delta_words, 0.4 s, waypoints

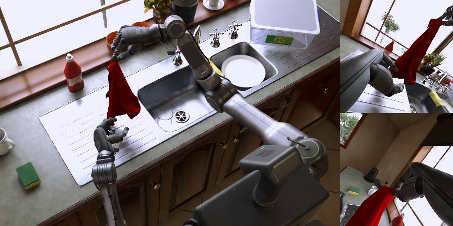R -161 1105 1054, -62 77 -15, -75 -64 -18, 0, tips 16 47 148, 20 61 149, 8 53 75, -12 52 66, -26 50 60. L -153 1354 924, 54 34 77, 79 13 -60, 26, tips 18 -25 148, 18 -87 149, 7 -52 89, -12 -48 79, -26 -46 71. Camera 1675, 3 81 59, 100 -4 0

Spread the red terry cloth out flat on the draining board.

R away 1t508540480i509461477m500500500r500500500l500500500 L right 22 down 16 away 48 tipaway 2 cw 7 tipright 6 open 2t500502500i499500499m500500500r499500500l500500500
